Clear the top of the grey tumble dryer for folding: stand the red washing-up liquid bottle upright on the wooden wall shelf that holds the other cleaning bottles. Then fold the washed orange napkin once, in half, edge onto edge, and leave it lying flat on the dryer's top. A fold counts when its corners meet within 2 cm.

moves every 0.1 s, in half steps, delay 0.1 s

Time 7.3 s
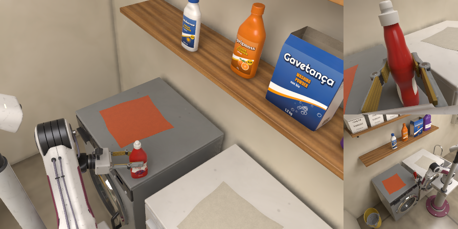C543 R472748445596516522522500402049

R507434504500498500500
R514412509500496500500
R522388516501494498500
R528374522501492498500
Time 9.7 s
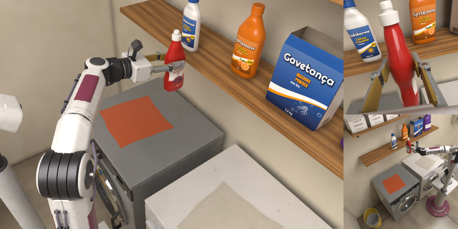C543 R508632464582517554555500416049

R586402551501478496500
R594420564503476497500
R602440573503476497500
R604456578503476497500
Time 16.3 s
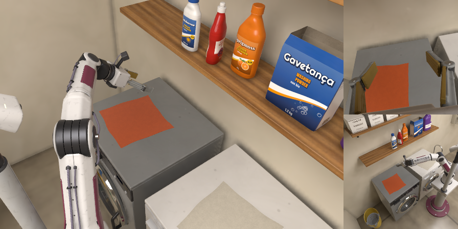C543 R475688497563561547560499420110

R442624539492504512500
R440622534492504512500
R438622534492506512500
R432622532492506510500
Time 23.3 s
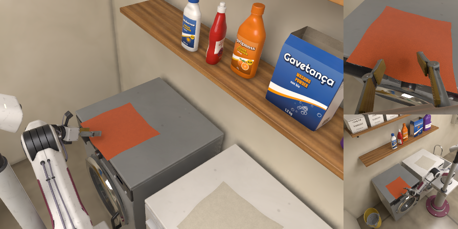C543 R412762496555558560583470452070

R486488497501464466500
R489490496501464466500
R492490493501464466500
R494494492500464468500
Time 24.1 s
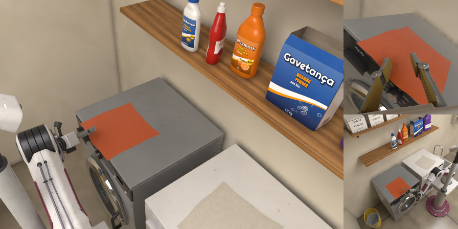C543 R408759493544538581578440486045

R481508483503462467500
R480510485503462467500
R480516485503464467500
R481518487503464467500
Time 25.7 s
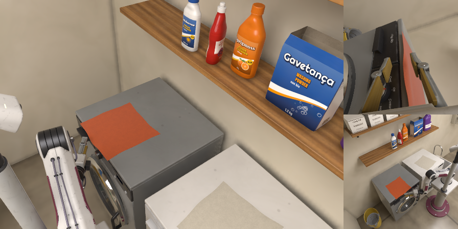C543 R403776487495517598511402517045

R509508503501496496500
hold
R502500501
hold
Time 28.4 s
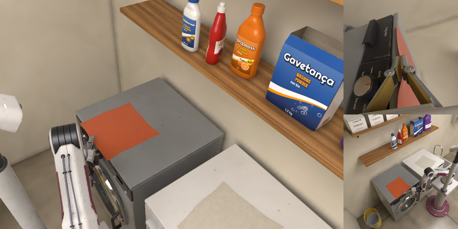C543 R410774492492516598508402517002

hold
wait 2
R495496496496500505500
R488492492492500512500
R480488485484500522500
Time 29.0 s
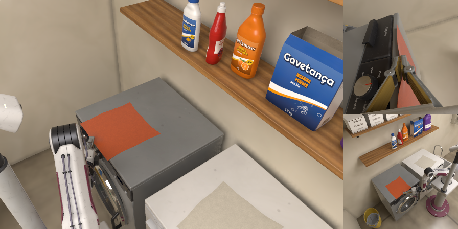C543 R410774492492516598508402517002

R477486481477500530500
R477484481473500535500
R480482485472500539500
R483482488469500540500
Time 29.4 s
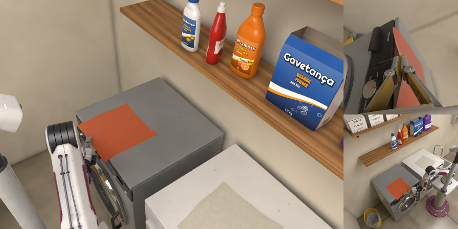C543 R407772489489525596522406527002

R488482492469498540500
R493482496469498540500
R499482497469498540500
R502484501469500540500
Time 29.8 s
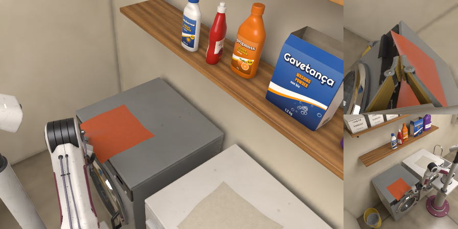C543 R404769488482537591542419541001

R505484504469500540500
R507486504469500540500
R509488505469500540500
R509488505471500541500
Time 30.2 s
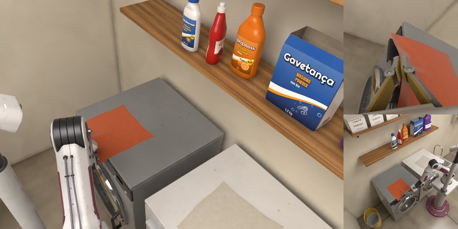C543 R405766488472547584559439553001

R510488508471498541500
R510490508471498541500
R512490508469498540500
R514492507469500540500
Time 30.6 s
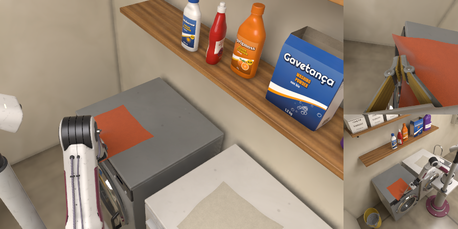C543 R406764489461552576570463561001

R514492507469500540500
R514492509469500542500
R514492509469500542500
R517494512469500542500
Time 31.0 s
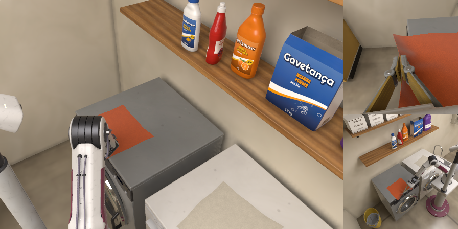C543 R408763490449554567575491565001

R519494513469500540500
R521496513471498541500
R525494515471498541500
R530496519471500543500
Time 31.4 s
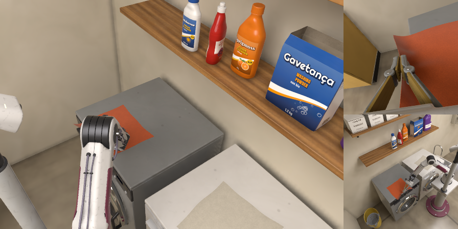C543 R411761493437551558574519564001

R534494524469500542500
R542496531471500541500
R550500538471500541500
R562506542472500537500
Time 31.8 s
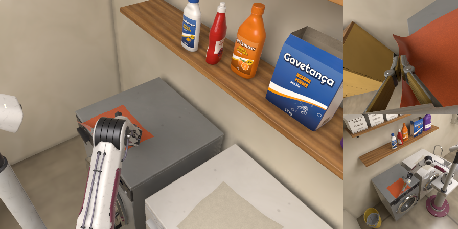C543 R416760496425544550566546559001

R567512546476500534500
R570518549480500527500
R570526549486500523500
R570530549490502518500
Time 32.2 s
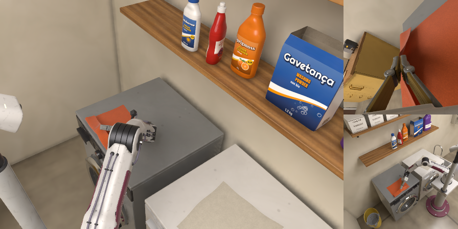C543 R427762504417535544555566551001

R568530549494502513500
R570524549499502504500
R571514552503502497500
R570504549508502488500
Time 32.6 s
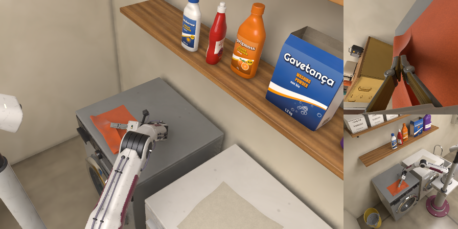C543 R438767512415531542550572548001

R564494547512502483500
R554488540515502480500
R544488532515502480500
R532490524515500482500
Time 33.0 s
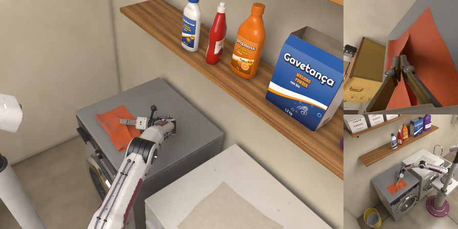C543 R449767519418535544555566551001

R524492517511500487500
R514496509505500491500
hold
R503498503
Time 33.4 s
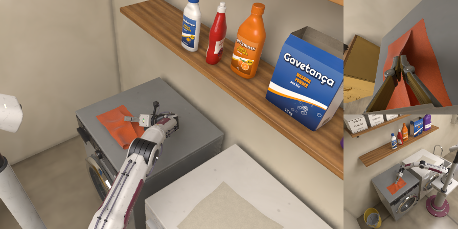C543 R453765522421539547561557555001

hold
hold
hold
hold
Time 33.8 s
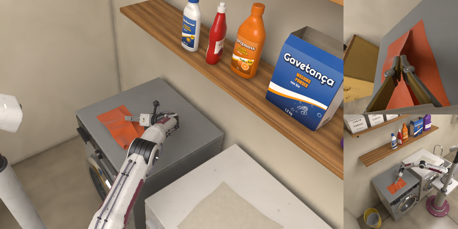C543 R454765523421540547561557555001

R505498504504500495500
R511494510510498489500
R523490520515494480500
R533490528520492473500
R539492535526490469500
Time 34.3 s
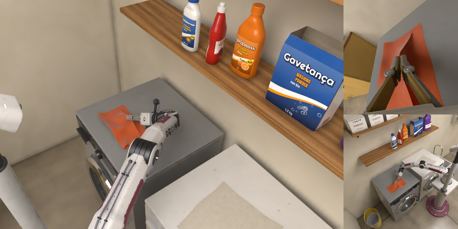C543 R456764525423543548564549559001

R542498538528490467500
R539508535527492469500
R534518531524494472500
R526524524518496479500
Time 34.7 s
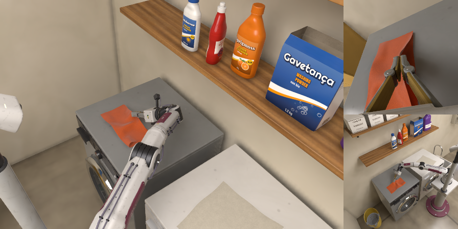C543 R462764530428549550567528569001

R519526517513496486500
R513524511508498490500
R508518507506498494500
R504510506
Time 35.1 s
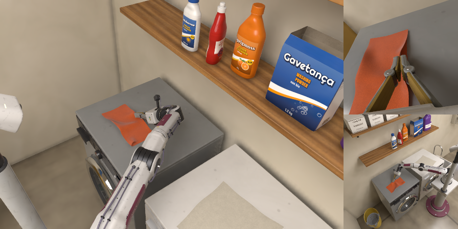C543 R465768533432551552568517572001

hold
hold
hold
hold
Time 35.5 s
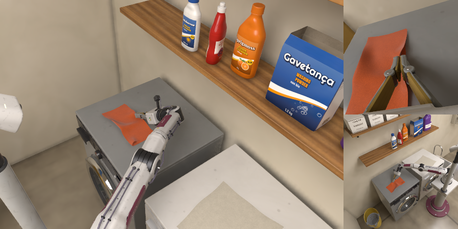C543 R466769533432551552567516572001

hold
R500500500500500500520
hold
hold
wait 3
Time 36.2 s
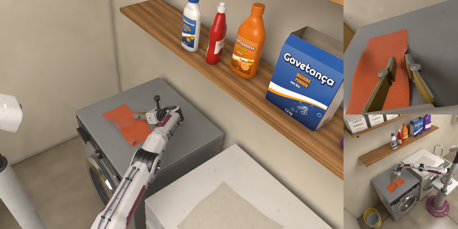C543 R466769533432551552567516572022

R501500498
R504494495
R508486488
R517476481
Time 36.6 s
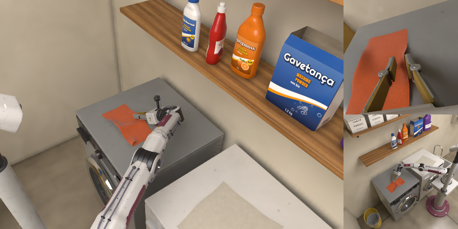C543 R466768533432551552567516572022

R524468472500500500529
R533456467
R536442464498500499540
R536420464498500499540
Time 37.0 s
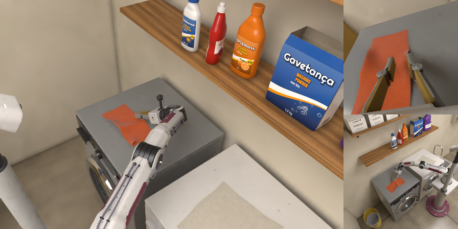C543 R470763529432551553568515572037

R529402465498500499530
R514388467
R500388468500498500500
R488402473
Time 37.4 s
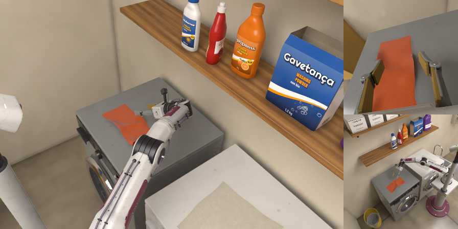C543 R474747523432551553568516572080

R486426478
R489454488
R494478494
hold
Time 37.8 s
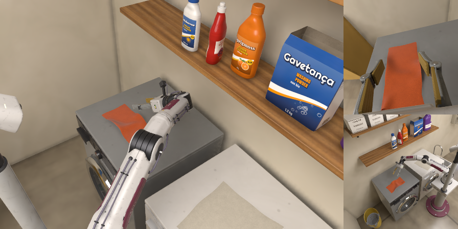C543 R473735520432551552567516572080

hold
hold
hold
hold
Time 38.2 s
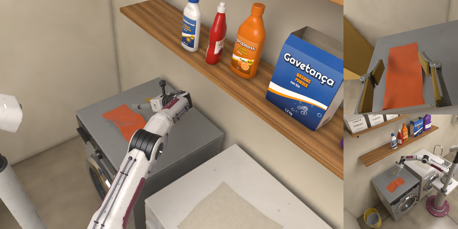C543 R472735520432551552567516572080

hold
hold
hold
hold
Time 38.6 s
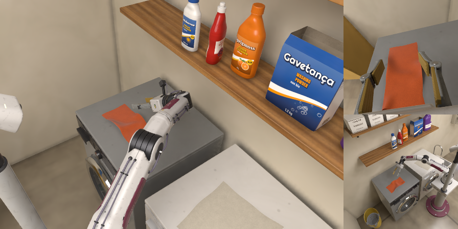C543 R472735520432551552567516572080

done
